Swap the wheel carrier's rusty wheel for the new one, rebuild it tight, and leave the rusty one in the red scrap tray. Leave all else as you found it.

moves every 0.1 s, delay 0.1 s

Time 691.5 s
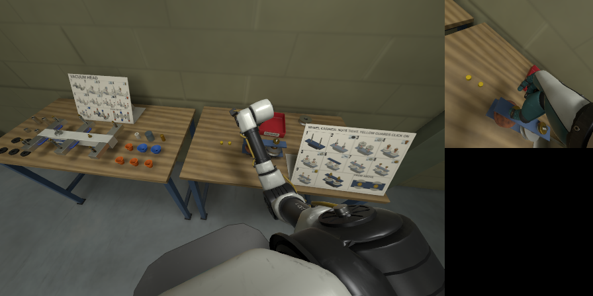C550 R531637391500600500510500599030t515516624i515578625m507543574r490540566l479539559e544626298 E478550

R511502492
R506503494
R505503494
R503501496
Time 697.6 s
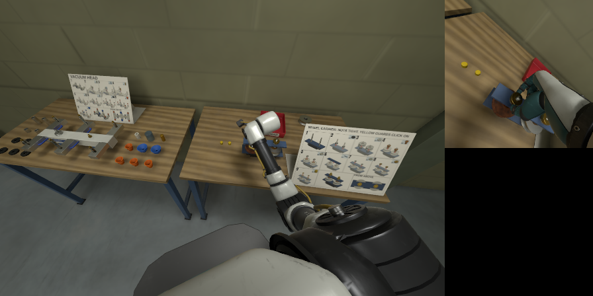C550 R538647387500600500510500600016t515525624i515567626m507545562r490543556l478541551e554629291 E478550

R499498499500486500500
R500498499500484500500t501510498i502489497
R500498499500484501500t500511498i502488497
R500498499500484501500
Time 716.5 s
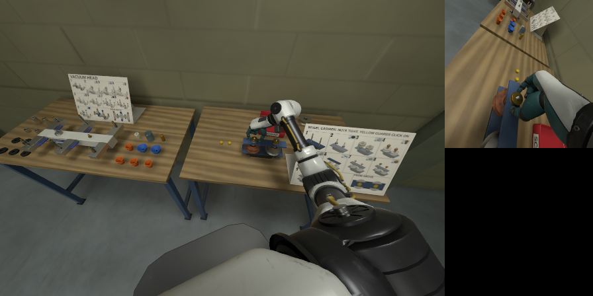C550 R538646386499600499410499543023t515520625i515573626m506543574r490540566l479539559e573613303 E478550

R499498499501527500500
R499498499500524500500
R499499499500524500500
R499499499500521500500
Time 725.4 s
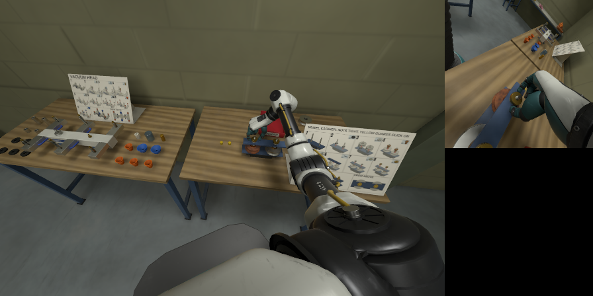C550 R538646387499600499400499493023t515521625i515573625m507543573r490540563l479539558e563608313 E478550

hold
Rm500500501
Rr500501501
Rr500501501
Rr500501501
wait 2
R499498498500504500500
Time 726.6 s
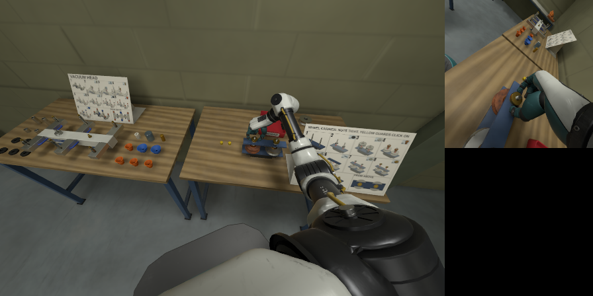C550 R538647387499600499401499512023t515521625i515573625m507543574r490540566l479539559e567610310 E478550

R499498498500527500500
R499499498500529500500
R499498498501529500500
R499498499501527500500
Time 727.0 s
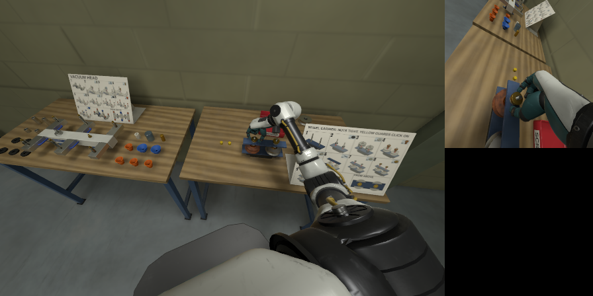C550 R538646386499600500413499550023t515521625i515573625m507543574r490540566l479539559e574613301 E478550

R499498499500525500500
R498499499500524500500
R498499499500523500500
R499499499500522500500
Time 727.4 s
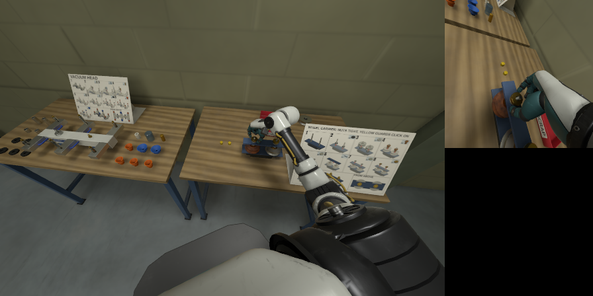C550 R537646387499600500436499577023t515521625i515573625m507543574r490540566l479539559e575617295 E478550

R499498500500521500500
R499499499500521499500
R499499499500520499500
R499499499500520500500
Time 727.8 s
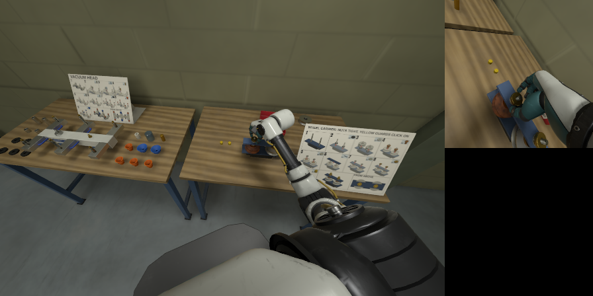C550 R537646387499600501463499593023t515521625i515573625m507543574r490540566l479539559e570622292 E478550

R499498500500520500500
R499498499500520499500
R499498499500520499500
R499499499500521500500
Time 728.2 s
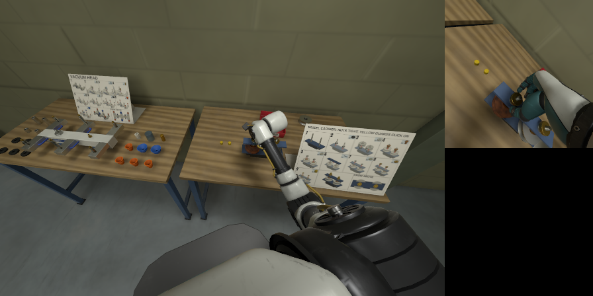C550 R538646387499600501491499600023t515521625i515573625m507543574r490540566l479539559e562626290 E478550

R499499499500521500500
R499499499500522499500
R499498500500523499500
R499499499500523499500
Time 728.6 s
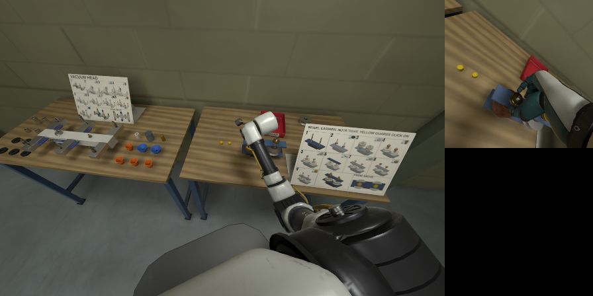C550 R538646387499600501522499597023t515521625i515573625m507543574r490540566l479539559e552629290 E478550

R499498499500520500500
R499499499500512500500
hold
hold
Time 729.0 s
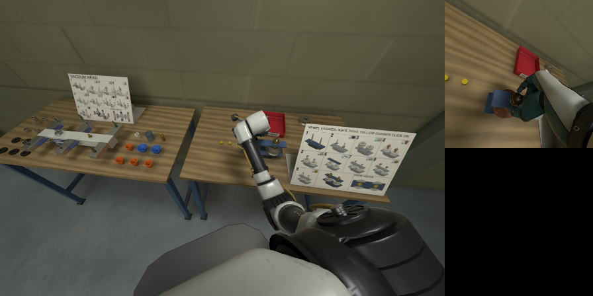C550 R538646387499600501544499590023t515521625i515573625m507543574r490540566l479539559e544630292 E478550

hold
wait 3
Rt500505500i500496500
hold
Rt500505500i500495500
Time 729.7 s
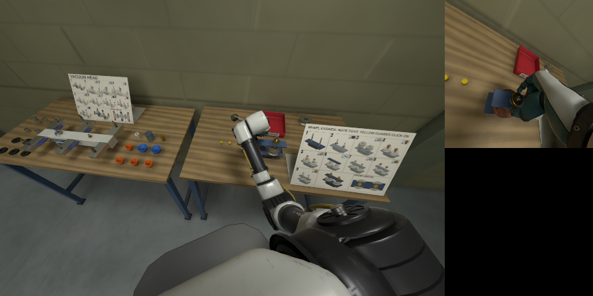C550 R538646387500600501544499590023t515521625i515573625m507543574r490540566l479539559e543630292 E478550

Rt500505500i500496500
Rt499500500i500496500
Rt500502499i500498499
Rt500508498i501493498m500500498r500500499l500500499
Rt501513497i502488497m500500497r500500497l500500497
Rt501515496i502487496m500500497l501500497
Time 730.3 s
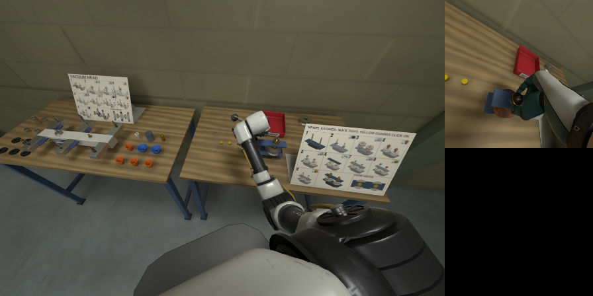C550 R538647387500600501544499590015t516525624i515568625m507543574r490540566l479539559e543630292 E478550

Rm500500497r500500497
Ri501487497m500500497r500500497l501501498
Rm500500497l500500498
Rm500500497r500500497l500500498
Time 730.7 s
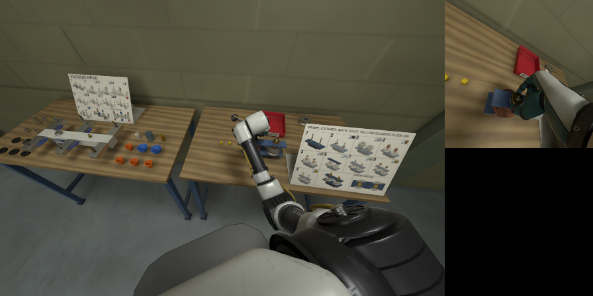C550 R538647387500600501544499590014t516527624i516567625m507544570r490540562l479539556e543630292 E478550

Rm500500497l500500498
Rm500500497r500501497l500501498
hold
Rm500501497r500501498l500501498
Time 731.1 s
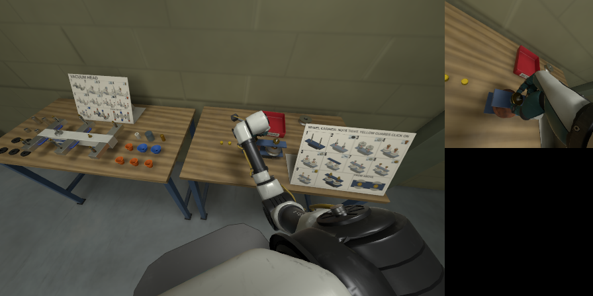C550 R538647387500600501544499590014t516527624i515567625m507544566r490540559l479540553e543630292 E478550

hold
hold
Rr499501499l500501499
hold
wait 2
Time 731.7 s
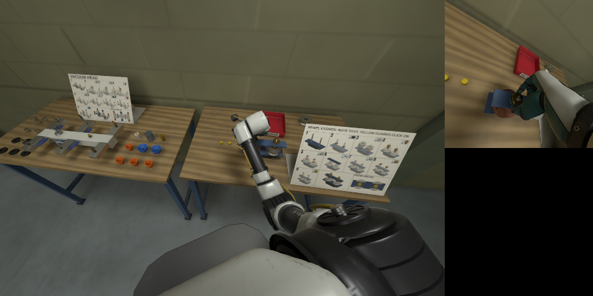C550 R538647387500600501544499590014t516527624i515567625m507545563r490542556l478542551e543630292 E478550

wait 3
R499498499500498500500
R499498499500489500500
R500498499500481500500
R500498499500477500500
R499498499500477500500
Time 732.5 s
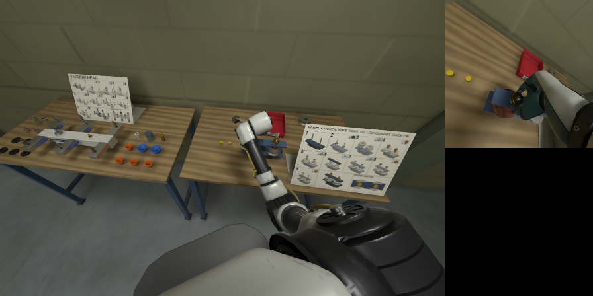C550 R538647387500600501531499595014t516526624i515567625m507545563r490542556l478542551e548630291 E478550

R499498499500477500500
R499498499500478500500
R499498499500479500500
R499498499500479500500
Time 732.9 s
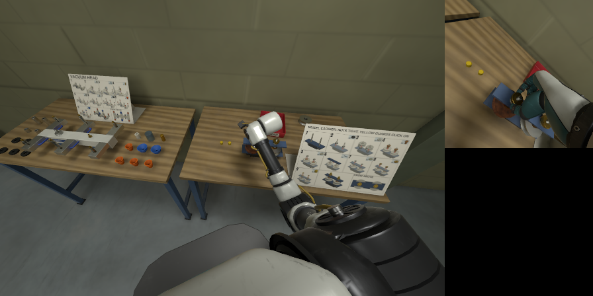C550 R538647387500600501503499600014t516526624i515567625m507545563r490542556l478542551e558628290 E478550

R500498499500479501500
R500498499500480501500
R499498499500480500500
R499498499500479500500
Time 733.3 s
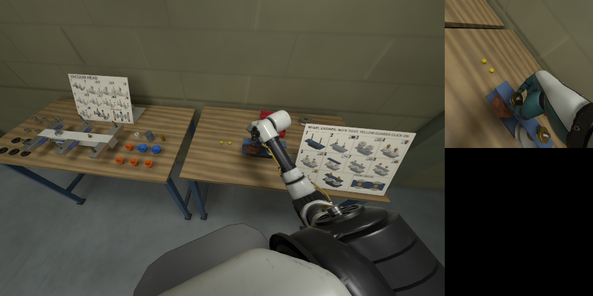C550 R538646387499600501470499595014t517527624i515567625m507545563r490542556l478542551e567624291 E478550

R500498499500479500500
R500498499500479501500t499514496r500501500
R499498499500479501500
R499498499500479500500
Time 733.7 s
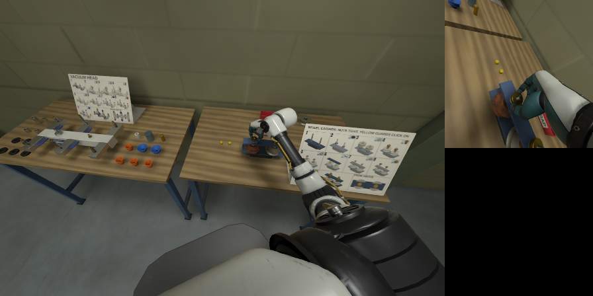C550 R537646387499600500443499582014t516527624i515567625m507545563r490542556l478542551e574619293 E478550

R500498499500475500500
R500498499500471500500
R500498500500468500500
R500498500500469500500
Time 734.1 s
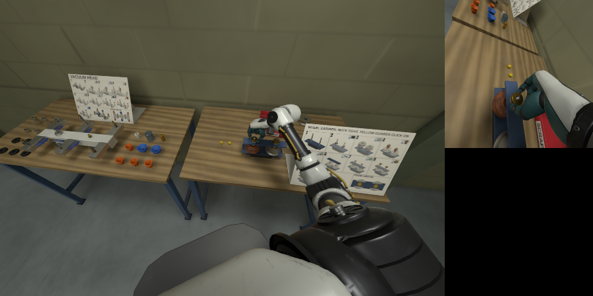C550 R537646386499600500417499556014t516527624i515567625m507545563r490543556l478542551e575615299 E478550

R499497499500472500500
R499497499500475500500
R499498499500476500500
R499498499500476500500
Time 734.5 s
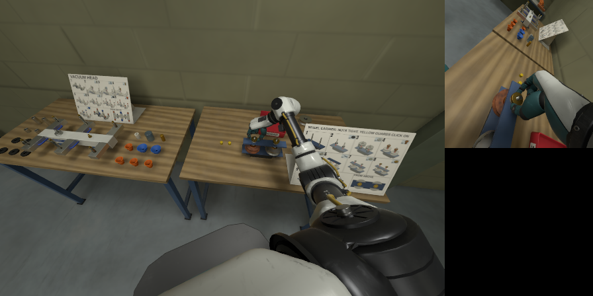C550 R537646386499600500402499519014t516527624i515567625m507545563r490543556l478542551e570611307 E478550

R499497499500482500500
R499497499500491500500
hold
hold
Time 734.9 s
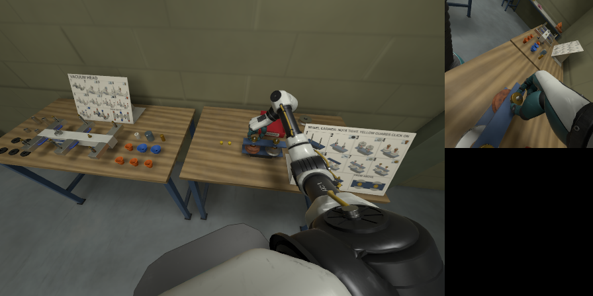C550 R538646386498600499400498494014t516527624i515567625m507545563r490543556l478542551e564608313 E478550

R499498498500500500500
hold
R500497498
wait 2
R499496498
hold
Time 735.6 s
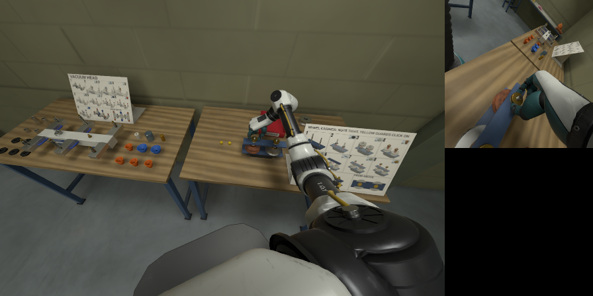C550 R538646386498600499400498493014t515527624i515567625m507545563r490543556l478542551e564608313 E478550

R499498498
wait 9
R500498499
hold
hold
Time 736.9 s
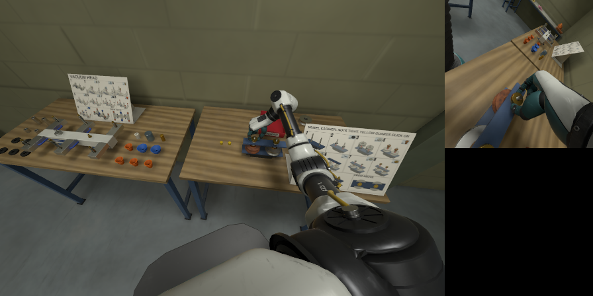C550 R538646386498600499400498493014t515527624i515567625m507545563r490543556l478542551e564608313 E478550

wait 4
Rt500508498i501493498
Rt500501500i500499500
Rt500498500i500502500
Rt500496500i500504500
Rt500496500i500504500
hold
Rt500498500m500499505r500499502l500498504
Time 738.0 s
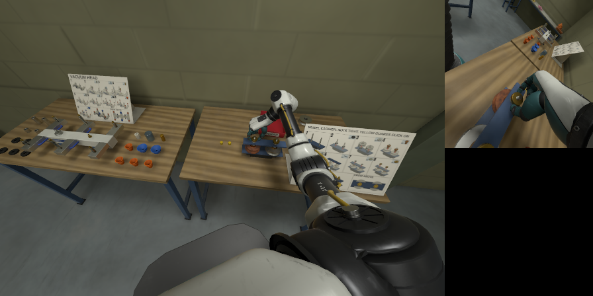C550 R538646386498600499400498493020t515523624i515571625m507545563r490543556l478542551e564608313 E478550

Rm500500506r500498506l500499503
Rt500499500m499500506r500498506l501498505
Rm499500506r500500502l501499503
Rm500499504r500500502
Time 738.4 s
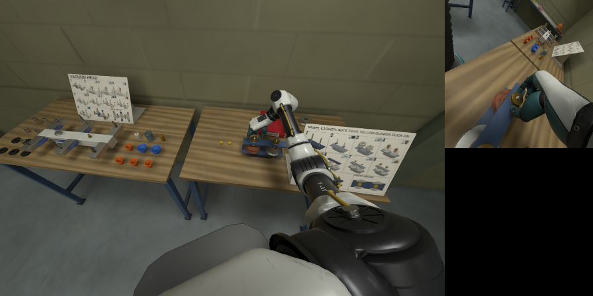C550 R538646386498600499400498493022t515522624i515573626m507544569r490541561l478540554e564608313 E478550

Rm500499503r500500502l500500502
Rt500499500m500500502
Rr500500502l500500502
Rr500500502l500500502
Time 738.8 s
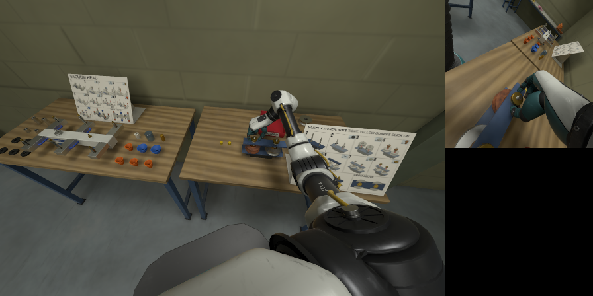C550 R538646386498600499400498493022t515521624i515573626m506543574r490541564l478539558e564608313 E478550

hold
Rr500500501
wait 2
R499498498500504500500
R499498499500513500500
R500498499500521500500
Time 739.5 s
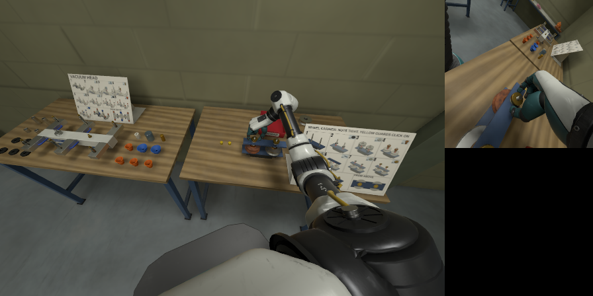C550 R538646386498600499400498498023t515521624i515573626m506543574r490541566l478539559e565608312 E478550

R500498498500523500500
R499498498500525500500
R499499499500527500500
R499499499501529500500
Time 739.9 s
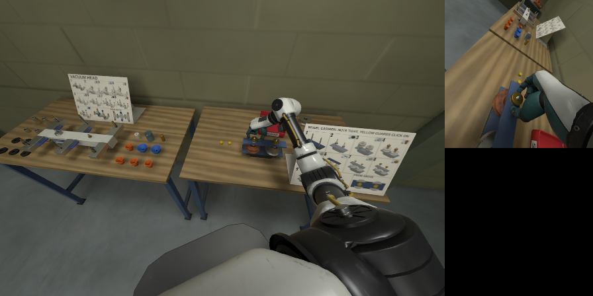C550 R538646386498600499405498532023t515521624i515573626m506543574r490541566l478539559e572611305 E478550

R499498499501529500500
R498498499500527500500
R498498499500524500500
R499499499500523500500
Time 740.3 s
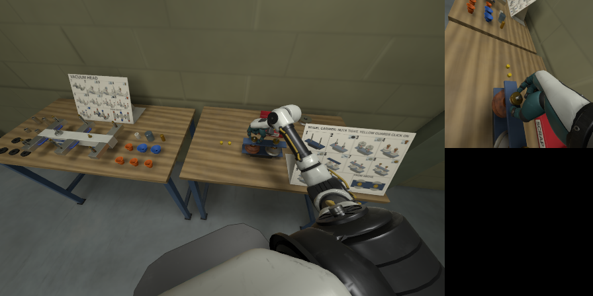C550 R537646387498600501425498567023t515521624i515573626m506543574r490541566l478539559e576615297 E478550

R499499499500522500500
R499499499500515500500
R499499499
R499498500
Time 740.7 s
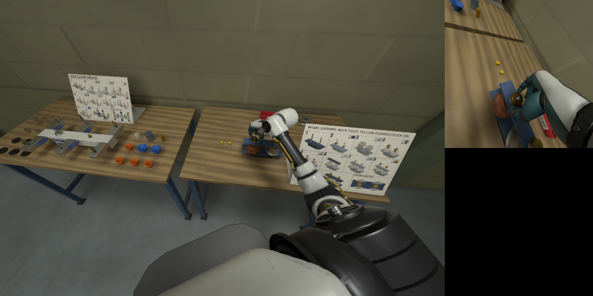C550 R538646386498600501445498583023t515521624i515573626m506543574r490541566l478539559e575619293 E478550

R499498500
hold
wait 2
Rt500504500i500494500
hold
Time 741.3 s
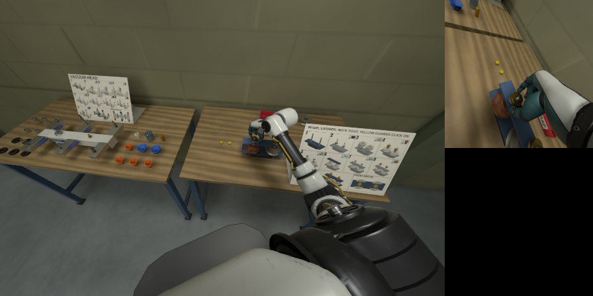C550 R537646387498600501444498583022t515521624i515573626m506543574r490541566l478539559e574619293 E478550

Ri500494500
Rt500503501i500494500
Rt500503501i500496500
Rt500501500i500499499
Rt500505499i501493498l501500500
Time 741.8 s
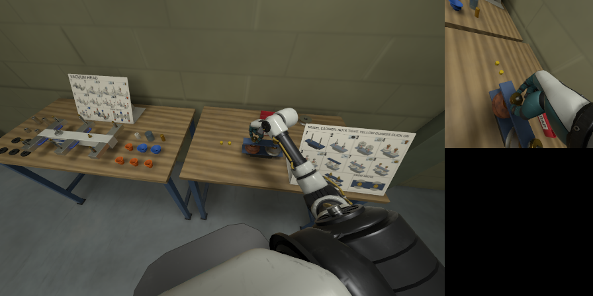C550 R537646387498600501444498583015t515525625i515567626m506543574r490541566l478539559e574619293 E478550

Rt501510497i502487496m500500497r500500497l501500498
Rt501514496i503483495
Rm500500497r500500497l501500497
Rm500500497r500500497
Rm500500497l500500498
Rm500500497r500500497l500500498
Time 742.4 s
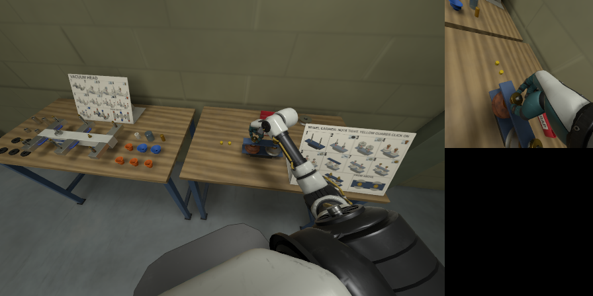C550 R537646387498600501444498583013t515526624i516565625m506543570r490541562l479539556e574619293 E478550

hold
Rm500500497r500501497l500501498
hold
Rm500500497r500501498l500501498
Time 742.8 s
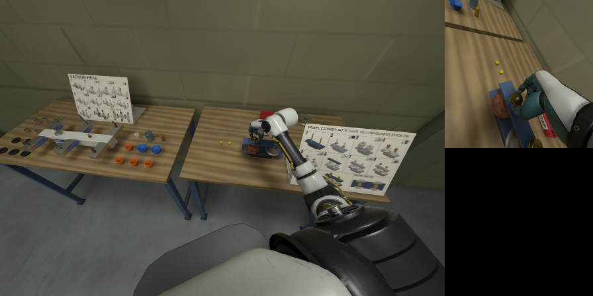C550 R537646387498600501444498583013t515526624i516565625m506544567r490541559l479540554e574619293 E478550

hold
hold
Rm500501499r500501499l500501499
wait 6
R499498499500496500500
R499498499500487500500
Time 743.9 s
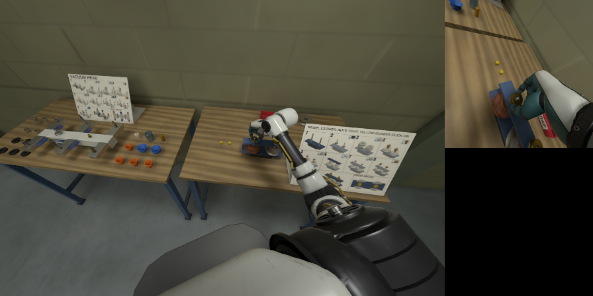C550 R537646387498600501444498583014t515526624i516565625m506545563r490542557l478542551e574619293 E478550

R499498499501480500500
R499498498501477500500
R500498499500476500500
R500498499500474500500
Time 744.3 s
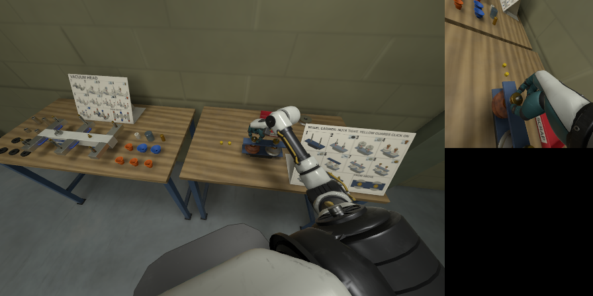C550 R537646387498600501426498567014t515526624i515565625m506545563r490542557l478542551e576616296 E478550

R500498499500471500500
R499498499500470500500
R499498499500473500500
R499498499500475500500
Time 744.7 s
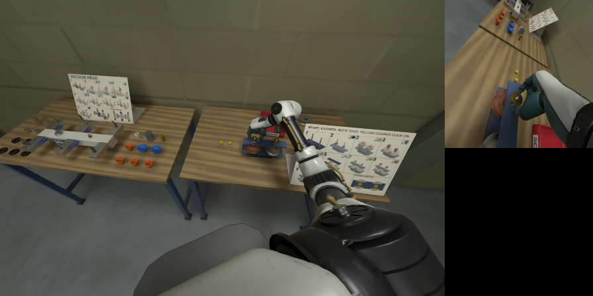C550 R537646387498600500406498533014t516526624i515565625m506545563r490542557l478542551e573612304 E478550

R500498499500476500500
R500498498500477500500
R500498498500485500500
hold
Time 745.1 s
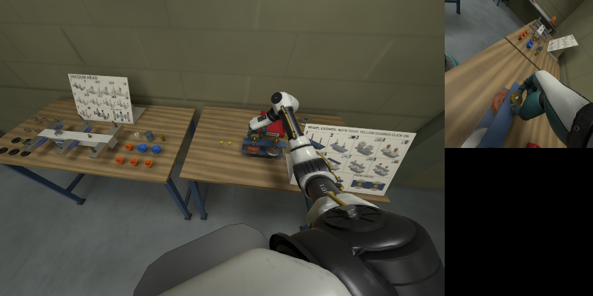C550 R537646387497600499400497499014t516526624i515565625m506545563r490542557l478542551e565608312 E478550

R500498498500499499500
hold
hold
hold
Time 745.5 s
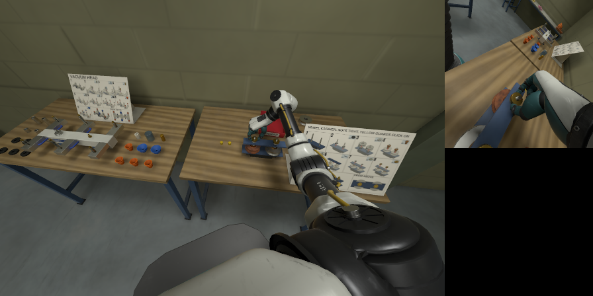C550 R537646386498600499400498494014t516526624i515565625m506545563r490542557l478542551e564608313 E478550

hold
R500497498
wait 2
R499496498
Rt499513497r499501499
R500498498
hold
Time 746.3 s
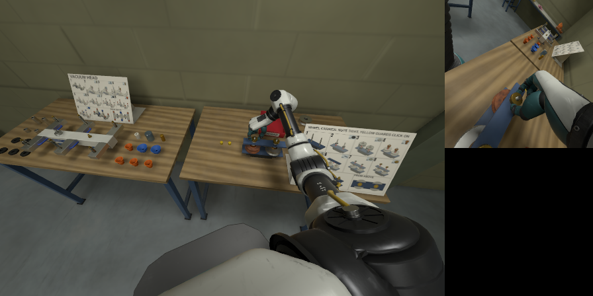C550 R537646386498600499400498494014t516526624i515565625m507545563r490542556l478542551e564608313 E478550

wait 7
Rt502513497
hold
hold
R499498498
hold
hold
